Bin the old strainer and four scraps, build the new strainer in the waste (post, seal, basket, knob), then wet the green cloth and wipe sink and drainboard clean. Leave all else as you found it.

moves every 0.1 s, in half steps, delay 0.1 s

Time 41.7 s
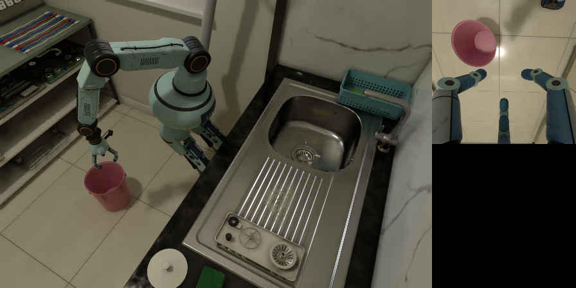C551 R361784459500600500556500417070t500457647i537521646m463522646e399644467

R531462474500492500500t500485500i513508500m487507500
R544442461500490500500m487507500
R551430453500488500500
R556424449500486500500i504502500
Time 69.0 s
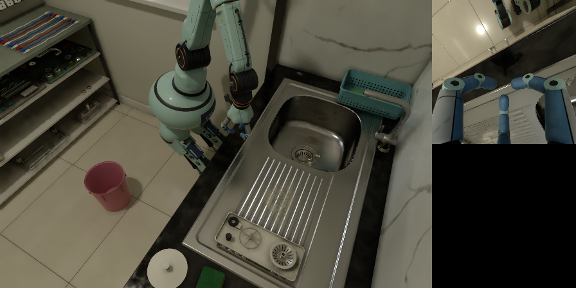C551 R525708436499600500600501508028t500478633i519511632m481511632e498584492

R608500509501480497500
R612502506501478497500
R613504504501478497500
R615504504501480497500
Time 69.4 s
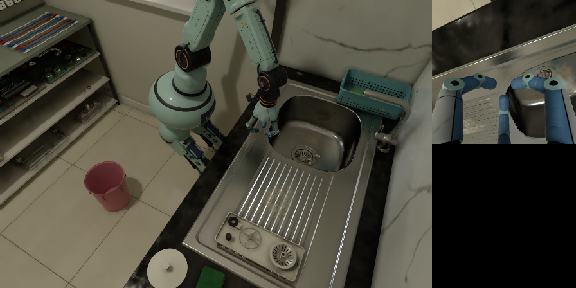C551 R548707438499600500597501524028t500478633i519511632m481511632e506588489

R614506505499480498500
R610512503499478498500
R607520502501478497500
R601534504501478497500
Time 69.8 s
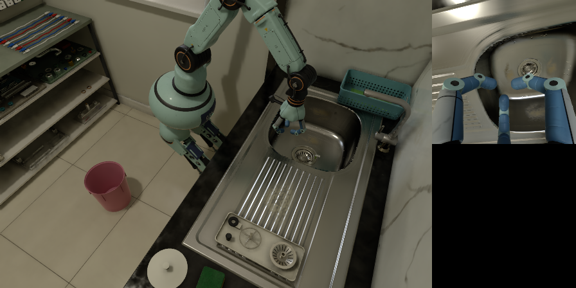C551 R573709440499600500592501540028t500478633i519511632m481511632e519595484

R593550506501478497500
R581570506499480498500
R570586507499482498500
R554598504501484497500
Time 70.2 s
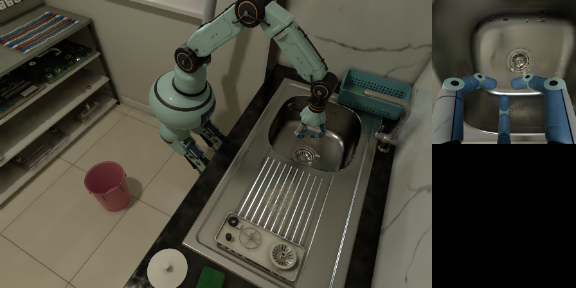C551 R593719442499600500584501554028t500478633i519511632m481511632e533607480

R543604502501484497500
R538604500499484498500
R536600501499486498500
R527580502499490498500
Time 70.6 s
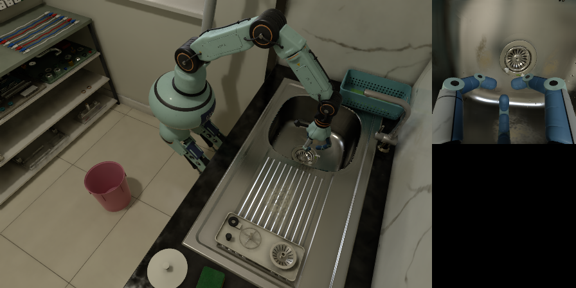C551 R603741443499600500577501564028t500478633i519511632m481511632e545624476

R518558503499492498500
R510532501
hold
hold
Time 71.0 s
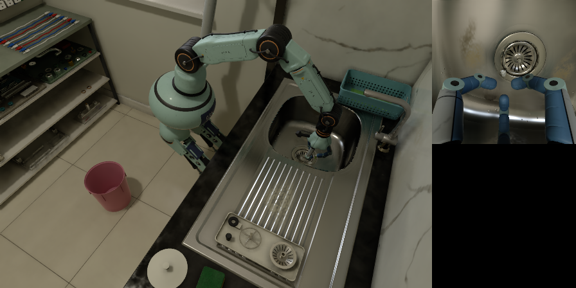C551 R608754443499600500572501569028t500478633i519511632m481511632e550634475

hold
R497514499
R497528499
R499542498
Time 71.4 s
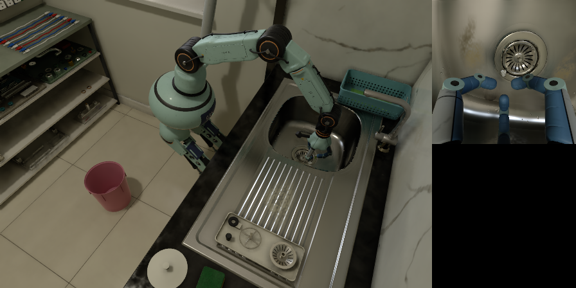C551 R608755443500600500573500569028t500478633i519511632m481511632e550635474

R501550497
R501544497
R500532500
R500522500
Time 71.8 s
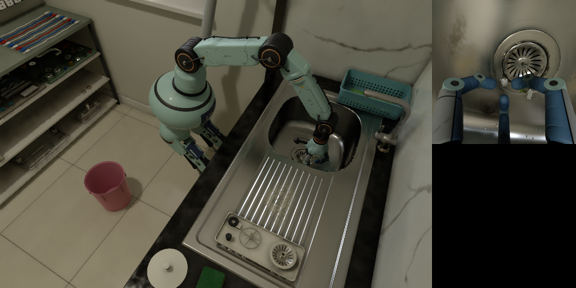C551 R608765443500600500573500569028t500478633i519511632m481511632e553642473

R500516500
R500510500
hold
R498506501m499500501
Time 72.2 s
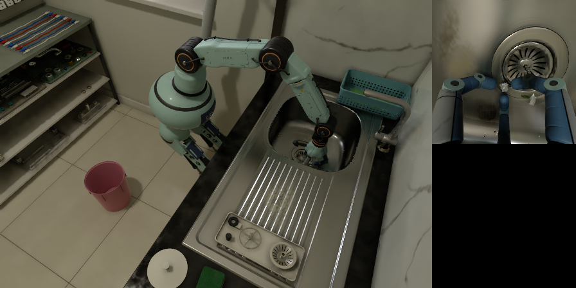C551 R608768443500600500573500569028t500478632i519511632m482511632e553644473

hold
Rt500500501m499500502
hold
Rt500505501i496498501m503498502
Ri496498500m503498501
Rt500504500i496498500m504498501
Rt500503500i495497499m504498500
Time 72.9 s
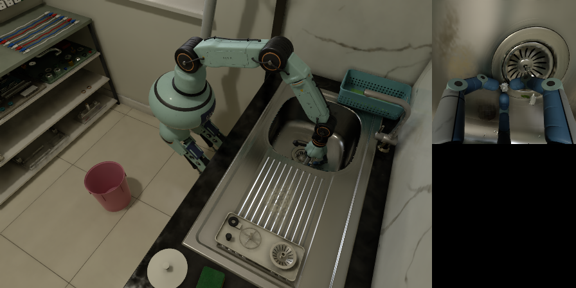C551 R608768443500600499573500569020t500483632i516509633m484509632e553644473

Rt500503501m503498501
Rt500503501i496498500m503498501
Rt500501501i500500501m503498501
Rt500500499i499499499m501499499
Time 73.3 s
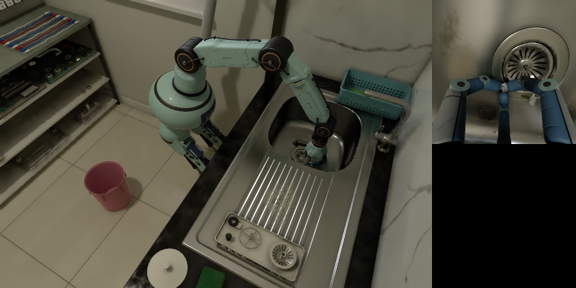C551 R608768443500600499573500569013t500486632i513507633m488507632e553644473

R499500503t500502498i496498497m503498497
R501492502
R500484500i495497497m503498498
R499480498t500503499
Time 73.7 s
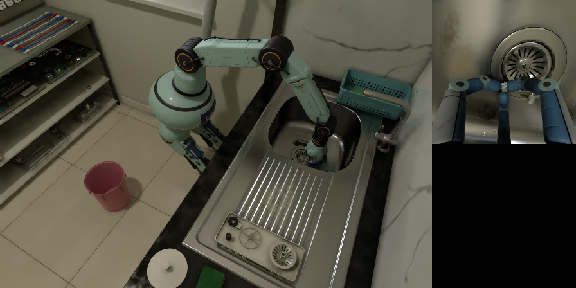C551 R608767443500600500573500569012t500485632i512507632m489507631e553644473

R500482500
R500482500m503499499
R500482500t500503498
R500480500
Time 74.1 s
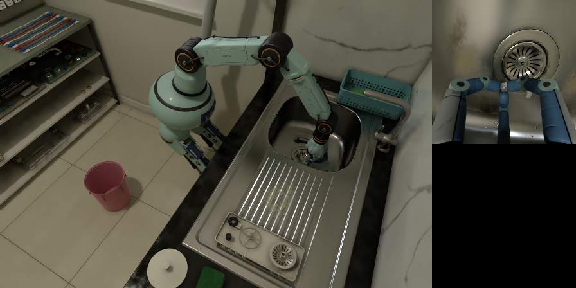C551 R608763443500600500573500569012t500486632i512507632m488506632e552641473

R500482500
R500484500
R500490500
hold
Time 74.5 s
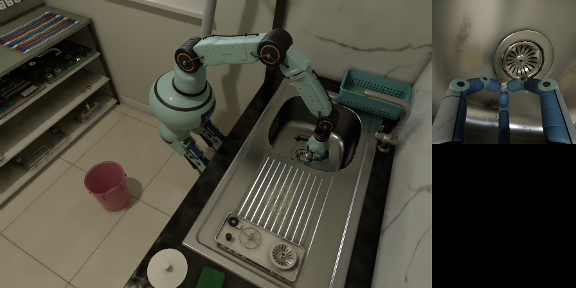C551 R608759443500600500573500569012t500486632i512507632m489507632e551638474

hold
hold
R492474495500502500500
R483446492
R476422487500502500500
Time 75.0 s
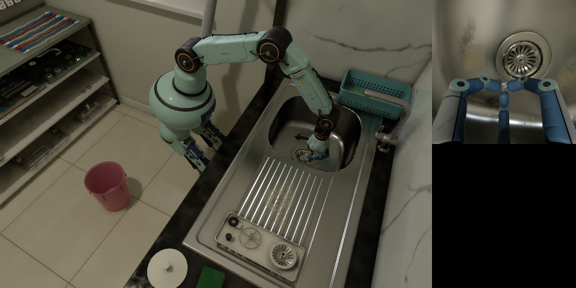C551 R607755442500600500573500568012t500486632i512507633m489507632e550636474

R470408486500504500500
R467400488500506500500i496496497
R463400490501504502500
R456400489501504502500
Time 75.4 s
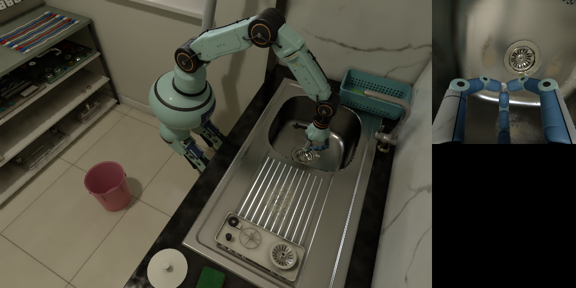C551 R600734439501600499575500566012t500486632i512507633m489507632e542621475

R447402490501506502500
R434416491501508502500
R419428491501510502500
R408448491501514502500
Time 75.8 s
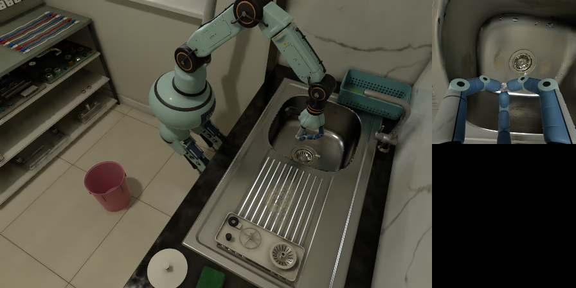C551 R587714437501600500578500562012t500486632i513507633m489507632e530605479

R397466493501518502500
R395484497501516502500
R391494499501516502500
R392498496499516503500
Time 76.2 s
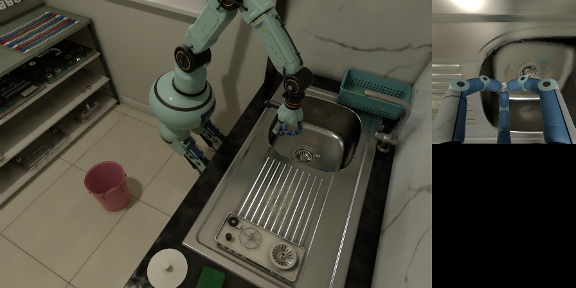C551 R564708436501600500585499552012t500486632i513507633m489507632e516594484

R388500494499516503500
R386502495501516502500
R389500495501514502500
R391500494499514503500
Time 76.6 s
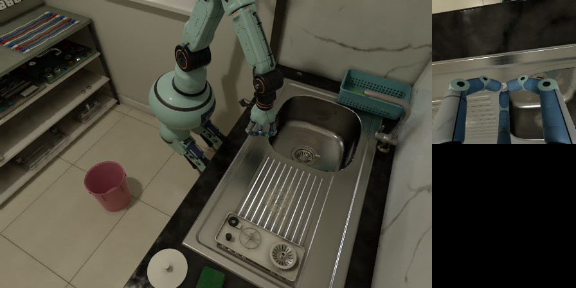C551 R540708435501600500591499541012t500486632i513507633m489507632e505587488

R390502497499516503500
R390502497499516503500
R389500495501516502500i495496496m502500499
R389500495501514502500
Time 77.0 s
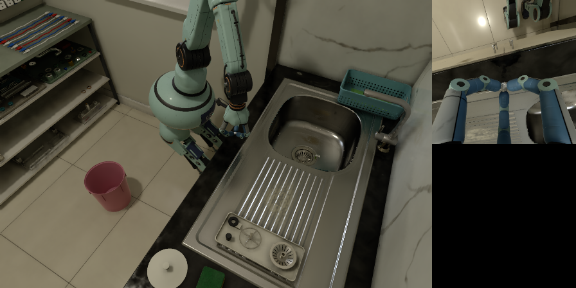C551 R515708434501600500595499530012t500486632i513507633m489507632e497584492

R392502496499514503500
R393508498499516503500
R390514500499516503500
R385520500499516503500
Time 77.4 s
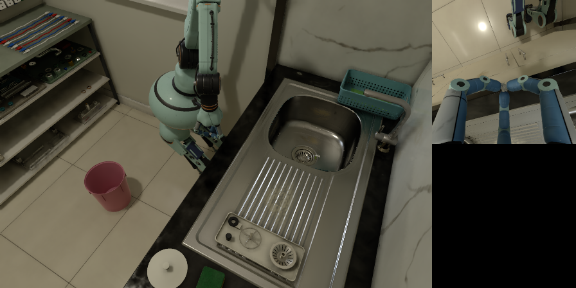C551 R491709434501600500598499519012t500486632i513507633m489507631e492582493

R386522502499516503500
R390528504499516503500
R395534508501516502500
R401540514502516503500
